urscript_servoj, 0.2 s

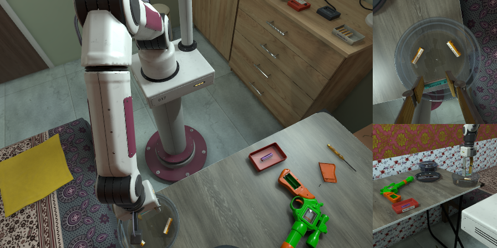R joints 27 46 91 0 43 -25, 523 -259 88, 0 0 -100, -4 -100 0, 50. Camera 706 -176 781, -51 20 -84, 44 90 -5
servoj([0.4765, 0.7969, 1.5907, 0.0021, 0.7548, -0.4425])
rq_move(167)

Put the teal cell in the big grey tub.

servoj([0.4732, 0.8639, 1.5906, 0.0024, 0.6866, -0.4395])
rq_move(183)
